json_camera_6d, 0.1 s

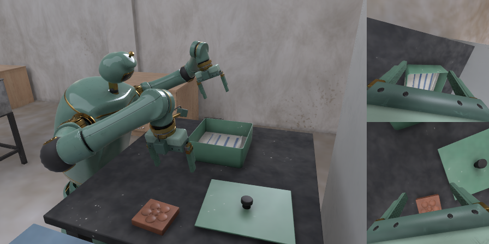R -27 126 797, 20 82 53, 90 7 -44, 107. L 151 -138 1267, 38 90 21, 84 -24 -48, 103. Base. Camera 546, -3 -92 -38
{"right": {"position": [-0.027, 0.126, 0.797], "rotation": [0.400, -0.565, 0.722, 0.895, 0.072, -0.440], "gripper": 0.107}, "left": {"position": [0.151, -0.138, 1.267], "rotation": [0.376, -0.362, 0.853, 0.845, -0.245, -0.476], "gripper": 0.103}, "base": [0.000, 0.000, 0.000]}

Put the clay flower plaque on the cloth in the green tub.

{"right": {"position": [-0.048, 0.152, 0.777], "rotation": [0.404, -0.574, 0.712, 0.897, 0.097, -0.430], "gripper": 0.107}, "left": {"position": [0.146, -0.144, 1.275], "rotation": [0.375, -0.362, 0.853, 0.846, -0.242, -0.475], "gripper": 0.106}, "base": [0.000, 0.000, 0.000]}
